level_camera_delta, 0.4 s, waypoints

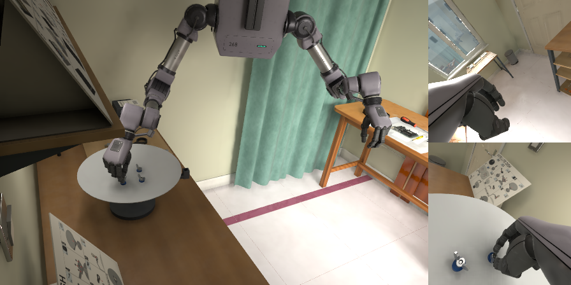R -259 698 908, 1 100 0, -31 1 -95, 1, tips 11 35 124, 21 58 125, 5 44 68, -11 40 61, -27 38 55. L 624 550 1037, 0 100 0, -28 0 96, 23, tips 15 -28 124, 22 -66 125, 5 -65 125, -11 -40 66, -27 -38 60. Base. Camera 857, 4 50 86, 100 -9 0

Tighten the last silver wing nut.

R498500502501569501499t505507499i499494498m500501497r500502497l500502497 L499500500500500500501t500500500i500500500m500500500r500500500l500500500 B500500500
